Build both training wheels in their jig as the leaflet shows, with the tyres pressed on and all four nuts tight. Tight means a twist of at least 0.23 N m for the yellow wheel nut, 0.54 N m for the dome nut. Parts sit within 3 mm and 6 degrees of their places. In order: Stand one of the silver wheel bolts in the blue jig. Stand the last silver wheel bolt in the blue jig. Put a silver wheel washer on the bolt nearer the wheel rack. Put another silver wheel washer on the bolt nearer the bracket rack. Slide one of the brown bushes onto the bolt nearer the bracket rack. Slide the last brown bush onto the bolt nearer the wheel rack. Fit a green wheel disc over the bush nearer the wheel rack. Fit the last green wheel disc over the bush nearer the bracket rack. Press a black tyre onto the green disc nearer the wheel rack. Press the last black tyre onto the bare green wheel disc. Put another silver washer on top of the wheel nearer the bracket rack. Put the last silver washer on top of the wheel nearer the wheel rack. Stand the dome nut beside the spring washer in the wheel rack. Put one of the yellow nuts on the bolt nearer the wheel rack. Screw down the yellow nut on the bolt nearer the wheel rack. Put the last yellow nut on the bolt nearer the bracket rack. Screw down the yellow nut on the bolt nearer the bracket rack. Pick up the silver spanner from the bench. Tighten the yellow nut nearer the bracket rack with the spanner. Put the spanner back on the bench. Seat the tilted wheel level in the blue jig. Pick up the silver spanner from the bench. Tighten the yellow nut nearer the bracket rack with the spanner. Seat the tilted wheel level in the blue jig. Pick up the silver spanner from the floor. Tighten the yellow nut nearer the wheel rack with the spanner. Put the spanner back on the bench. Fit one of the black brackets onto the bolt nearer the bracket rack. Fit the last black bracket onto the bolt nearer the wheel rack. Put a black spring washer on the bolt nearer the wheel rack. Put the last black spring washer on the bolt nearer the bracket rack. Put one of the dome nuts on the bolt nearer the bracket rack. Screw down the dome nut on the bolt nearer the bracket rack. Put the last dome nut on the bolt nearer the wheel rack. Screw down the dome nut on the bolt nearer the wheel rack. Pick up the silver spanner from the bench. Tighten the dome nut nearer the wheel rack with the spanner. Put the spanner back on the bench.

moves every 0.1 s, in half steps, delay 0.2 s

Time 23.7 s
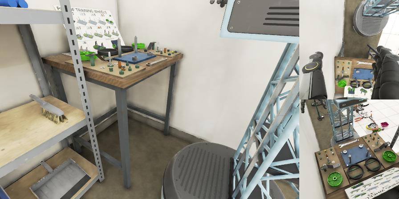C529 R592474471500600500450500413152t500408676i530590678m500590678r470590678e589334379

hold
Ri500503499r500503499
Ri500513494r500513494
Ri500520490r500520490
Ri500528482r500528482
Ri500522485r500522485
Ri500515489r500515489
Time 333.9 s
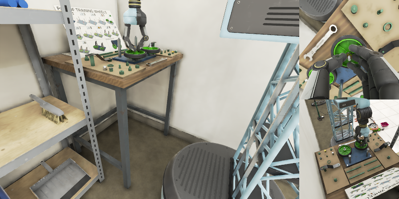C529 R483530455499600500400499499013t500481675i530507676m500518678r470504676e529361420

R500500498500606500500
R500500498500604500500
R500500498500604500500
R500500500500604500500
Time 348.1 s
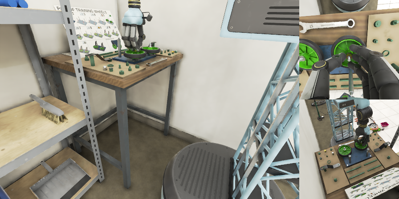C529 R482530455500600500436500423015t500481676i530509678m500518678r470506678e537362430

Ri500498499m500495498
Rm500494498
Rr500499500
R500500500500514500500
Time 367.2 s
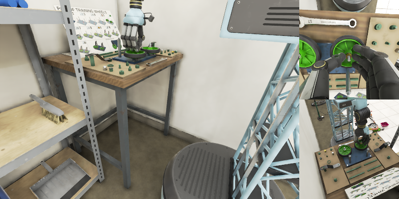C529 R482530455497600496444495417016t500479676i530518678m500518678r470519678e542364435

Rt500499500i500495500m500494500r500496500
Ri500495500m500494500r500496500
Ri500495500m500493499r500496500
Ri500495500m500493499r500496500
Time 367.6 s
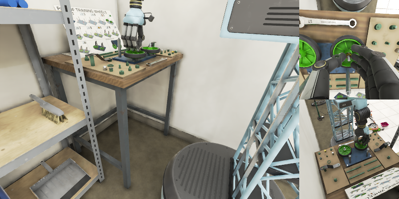C529 R482530455497600496444495417014t500478676i530513678m500515679r470515678e542363435

Ri500496500m500493499r500496500
Rm500498499r500496500
Rr500496500
Rt500504499m500496499r500500499
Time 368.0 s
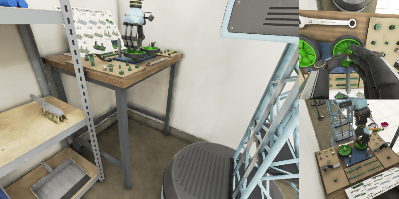C529 R482530455497600496444495417011t500478676i530507678m500512679r470510678e542363435

Rt500506498i500498499m500494498r500500499
Rt500506498
Ri500498499
Rm500493498
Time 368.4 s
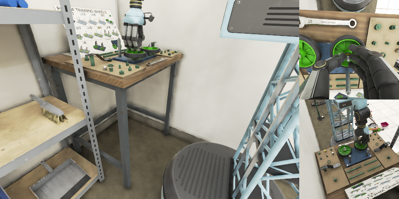C529 R482530455497600496444495417008t500481675i530506678m500512679r470509677e542363435

hold
R500506500
hold
R500512500500510500500
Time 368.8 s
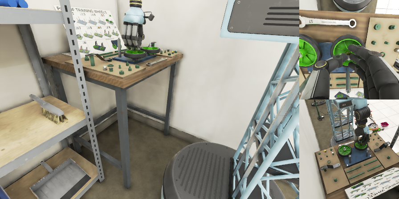C529 R482529455497600496444495417007t500482675i530505677m500512678r470509677e543363434

R500512500500526500500
R500514500500536500500
R500514500498540500500
R502512500498540500500
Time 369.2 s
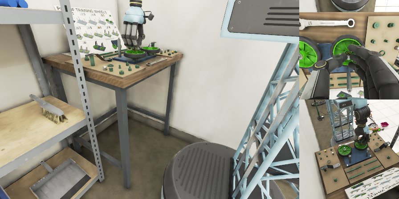C529 R482529455496600496435495424006t500482675i530505677m500512678r470509677e542362433

R502512500500542498500
R502514500500540498500
R502514500500540498500
R502514500500542500500
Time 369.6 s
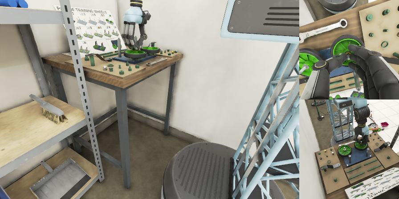C529 R482529455495600497417495445007t500482675i530505677m500512678r470509677e539361429

R502514500500542500500
R500514500500540500500
R500514500500540498500t500500501i500502501m500498500r500500501
R502514500500530498500t500503501m500495500r500498501
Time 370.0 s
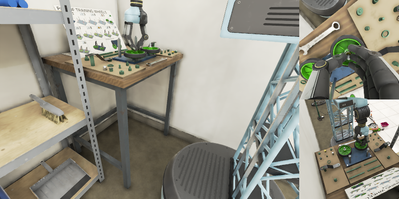C529 R482529455494600499405494470007t500482675i530505677m500513678r470509677e537360426

hold
R502514500
Rt500504500
Rt500505500m500493499
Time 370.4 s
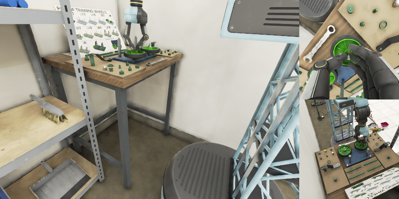C529 R482529455495600500401495485008t500482676i530506678m500513679r470507678e535360423

Rt500501500i500508500m500501499r500507500
R500514500t500497500i500511500m500504499r500511500
R500512500t500494500i500514500m500508499r500514500
Rt500490500i500513500m500510500r500513500
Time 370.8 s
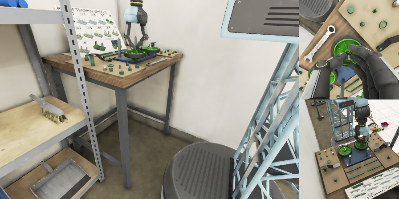C529 R483529455495600500401495486008t500483676i530510678m500515678r470509678e535360423

R498506500t500487501i500513500m500513501r500513500
R498498500
R500490500
R500484500500502498500
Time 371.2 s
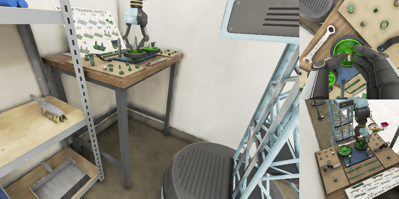C529 R482530455495600500401495486028t500473676i530525678m500525678r470525678e535360424

R500476500499502494500
R498472500500500492500
R498474502502500492500
R500486502
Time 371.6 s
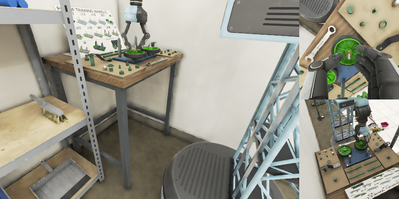C529 R483526455497600499401497487035t500470676i530529678m500528678r470529678e535358421

hold
hold
hold
R528488514500488500500
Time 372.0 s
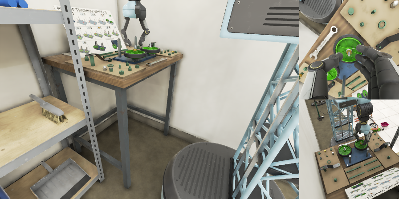C529 R482523456500600500401500487036t500470676i530529678m500529678r470529678e535358419

R557478532500476500500i500499500m500499500r500499500
R572480545500472502500
R570496549500474500500t500501500
R564506546500474500500i500499500m500499500r500499500
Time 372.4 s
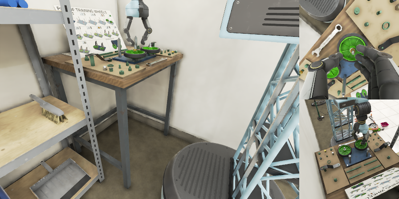C529 R490521460500600500403500476035t500470676i530528678m500528678r470528678e543355421

R564506548500474500500t500502500i500499500m500499500
R566504548500474500500t500503499m500499500
R566506548500476498500t500506498i500498499m500497499r500498499
R564506548500476498500t500501500i500501500m500499500r500501500
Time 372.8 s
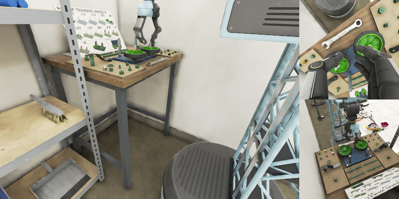C529 R503521469499600500409499459033t500471676i530527678m500527678r470527678e552355428

R566504548500474500500t500502500i500499500m500499500r500499500
R566504548500474500500t500499501i500500501r500500501
R564504548500476500500i500501500r500501500
R559510553500478500500t500503499i500499500m500498500r500499500
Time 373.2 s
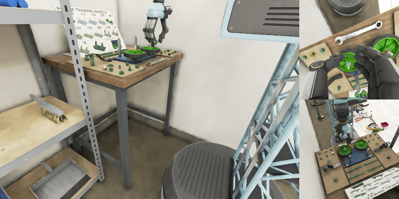C529 R516522479500600500418500443029t500473675i530527678m500526678r470527678e561356434

R557516562500478500500t500499500i500498500m500499500r500498500e533518537
R554522566500478500500t500499500
R552524566500478500500
R554522564502478500500t500499500
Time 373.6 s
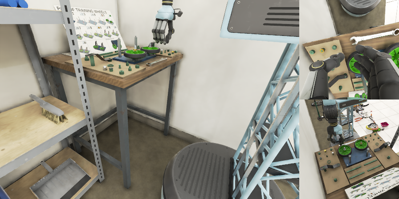C529 R528525491500600500429499430028t500474675i530526678m500525678r470526678e569360442

R554522566502480498500
R554522566500480498500
R549524561500480500500
R533532539502488500500
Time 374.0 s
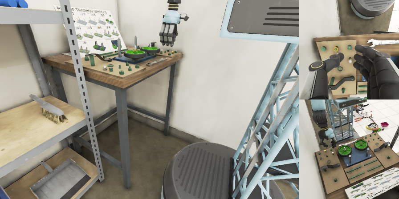C529 R539529504500600500440500420029t500473676i530525678m500525678r470525678e577366451

R514538513502494500500
R498528498
R498512498
hold
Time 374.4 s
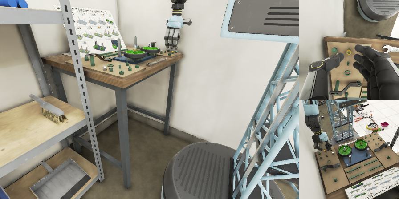C529 R544536511500600499447499415029t500473676i530525678m500525678r470525678e580371457

hold
R500500500
R502508500
R502522498
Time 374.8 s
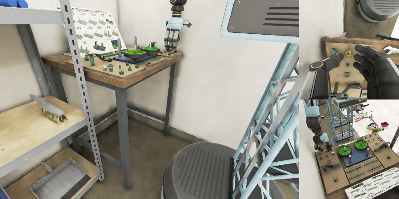C529 R544537510500600500447500415029t500473676i530525678m500525678r470525678e579371457

R502528498
R502524500
R502514500
hold
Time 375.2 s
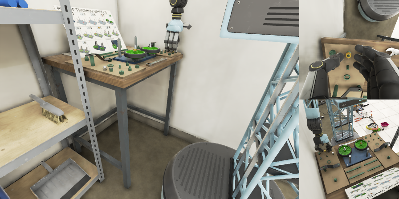C529 R545541510500600500447500415029t500473676i530525678m500525678r470525678e578374459

hold
hold
Rt500501500i500498500m500499500r500499500
Rt500504500i500495500m500496500r500495500
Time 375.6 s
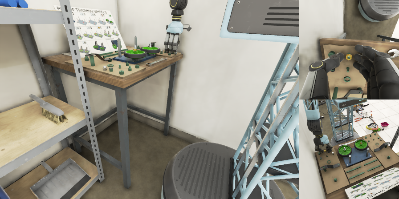C529 R545542510500600500447500415029t500473676i530525678m500525678r470525678e578374460

hold
Rt500504500i500495500m500496500r500495500
Rt500504500i500495500m500496500r500495500
Rt500504500i500495500m500496500r500495500
Rt500504500i500495500m500496500r500495500
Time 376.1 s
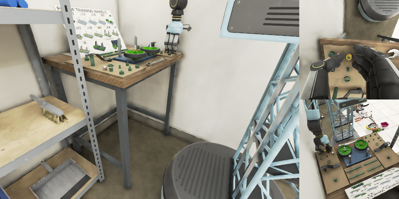C529 R545542510500600500447500415021t500476675i530520678m500521678r470520678e578374460

Rt500504500i500495500m500496500r500495500
Rt500501500i500495500m500495500r500495500
Rt500499500i500495500m500501500r500495500
Ri500495500m500501500r500495500
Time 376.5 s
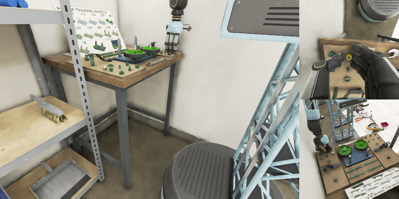C529 R545542510500600500447500415014t500480676i530514678m500517678r470514678e578374460

Ri500495500r500495500
Rt500502500i500500499m500498500r500500499
Rt500505499i500499499m500496499r500500499
Rt500508498i500498499m500494499r500499499
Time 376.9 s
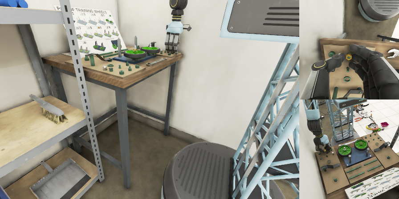C529 R545542510500600500447500415016t500479676i530508678m500518678r470509678e578374460

Rt500508497m500494498r500498499
R500496500i500498499r500497499
R498490500m500493498
R498486498t500506498i500499499
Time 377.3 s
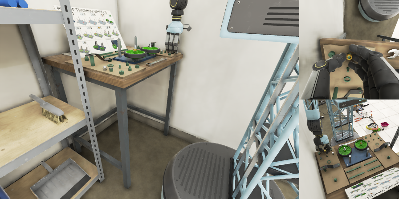C529 R545542511500600500447500415013t500481675i530507677m500517679r470508677e578374460

R500484498
R496470497m500492497
R491448494
R487446491
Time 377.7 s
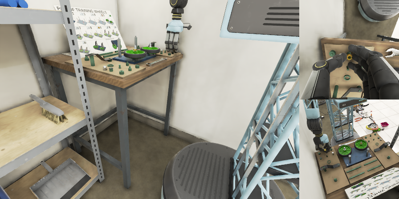C529 R545539510500600500447500415012t500482675i530506676m500518679r470507676e579372458

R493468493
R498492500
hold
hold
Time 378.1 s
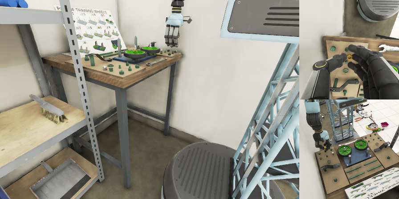C529 R543531509500600500447500415012t500482675i530506676m500518679r470507676e580367453

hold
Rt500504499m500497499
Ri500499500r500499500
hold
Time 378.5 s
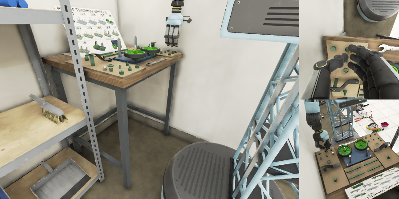C529 R543531509500600500447500415001t500487674i530506676m500511676r470507676e580367453

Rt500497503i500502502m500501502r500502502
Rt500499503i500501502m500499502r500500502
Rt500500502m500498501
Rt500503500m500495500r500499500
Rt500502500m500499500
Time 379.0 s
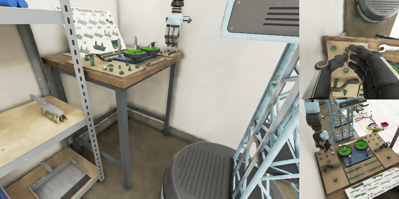C529 R543531509500600500447500415001t500486676i530507678m500511678r470507678e580367453

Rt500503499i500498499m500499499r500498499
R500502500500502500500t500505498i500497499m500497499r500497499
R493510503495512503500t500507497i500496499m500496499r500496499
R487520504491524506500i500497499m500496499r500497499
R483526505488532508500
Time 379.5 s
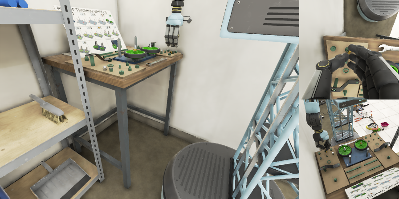C529 R543531509500600500446500416000t500489675i530505677m500509678r470505677e580368454

R483526505490532510500m500495498
R487522502494522507500t500505498
R498518500497510504500
R500514498
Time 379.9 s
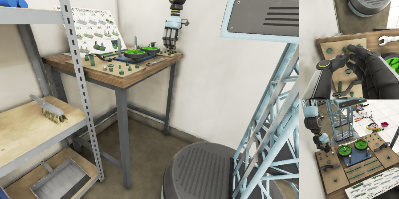C529 R540536510493600493430490430000t500490675i530503677m500509678r470503677e582373459

R500512500
R500508500t500505498
hold
hold
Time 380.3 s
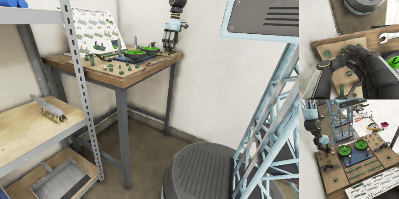C529 R540539510493599493428490431000t500491674i530503677m500510678r470503677e582375461

R496504497500504502500
R495504495497508504500
R495504495497510504500
R495504495497510504500
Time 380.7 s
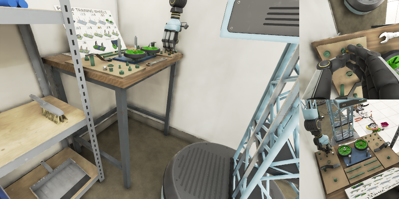C529 R539539510492599492427489433000t500491674i530503677m500510678r470503677e582375461

R495504495497510504500
R493504494497510504500
R495504495497508504500
R497504495497508504500
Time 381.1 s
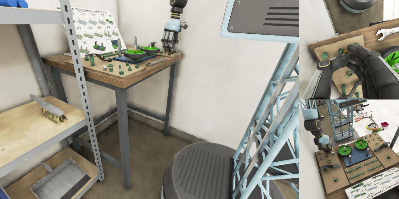C529 R538539509489599491422486439000t500492674i530503677m500510678r470503677e583375461

R499502496498506502500
R500502498
hold
hold
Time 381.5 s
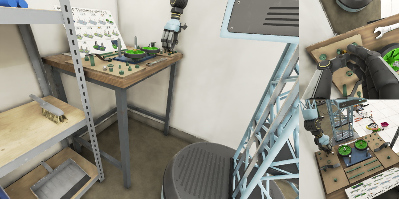C529 R537539508487599491420484442000t500491674i530503677m500510678r470503677e584375461

hold
hold
R498502498500508500500
R497502495500518502500
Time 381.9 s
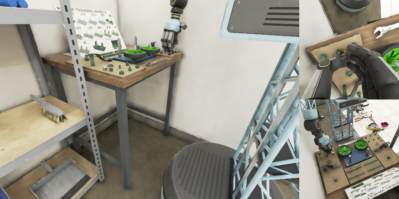C529 R537539508487599491420484442000t500492674i530503677m500510678r470503677e584375461

R495502493500522502500
R497500495500522502500
R496486499500518498500
R496472501503518495500
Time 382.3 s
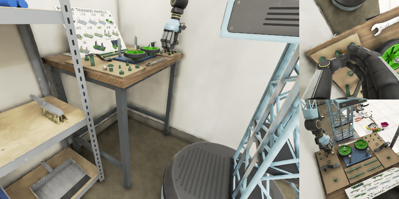C529 R537539507485599492413483453000t500491675i530503677m500510678r470503677e583374460

R494464499504518489500
R496468497506520483500
R496470497506522481500
R496470497506520481500
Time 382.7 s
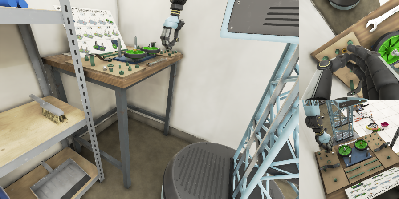C529 R536533507491600496407490465000t500491675i530502677m500510678r470503677e575369454

R498480498505512487500
hold
R502500500
hold
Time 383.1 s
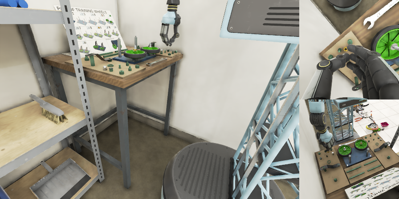C529 R536529507500600500403500474000t500491675i530502677m500510678r470503677e566365448

hold
hold
R502502500500516500500i500501500m500495498
R504502501500532500500t500495500i500509501m500503499r500509501
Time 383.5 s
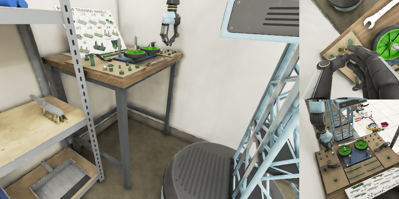C529 R536529507500600500404500474000t500491675i530502677m500510678r470503677e566365448

R505504503500540500500t500485501i500525502m500512500r500525502
R505504503500540500500t500471501i500530501m500530500r500532501
R505504503500540500500t500475501m500526500r500524500
R506504501500538500500t500478501i500518500m500520500r500518500
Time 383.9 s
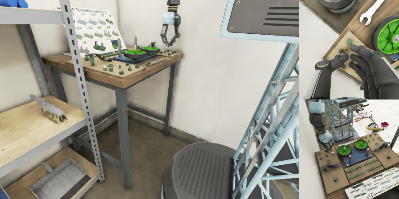C529 R537530508500600500400500498018t500480675i530521678m500521678r470522678e563365447

R506504501500538500500t500487500i500511500r500511500
R506504501500540500500r500507500
R506504501500540500500m500501500
R506502501500536500500
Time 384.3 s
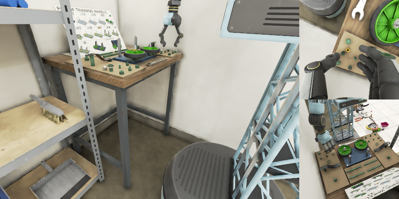C529 R538531508500600500403500526058t500459676i530539678m500540678r470539678e560366447

R502502500500522500500i500501500
hold
R500500500500502500500
hold
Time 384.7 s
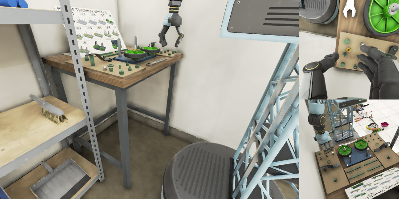C529 R539531508500600500409500542060t500457676i530540678m500540678r470541678e558366446

hold
Rt500497501i500505501m500503501r500504501
Rt500485504i500520502m500515503r500520502
Rt500467504i500548499m500527503r500555496
Rt500456500i500567487m500541500r500563490
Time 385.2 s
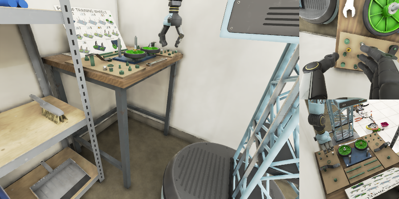C529 R539531508500600500410500543062t500456676i530543679m500542679r470542678e558366446

Rt500462497i500555484m500537497r500561479
Rt500479496i500534484r500531484
Rt500489496i500518487r500516489
Rt500496498i500512490r500509493
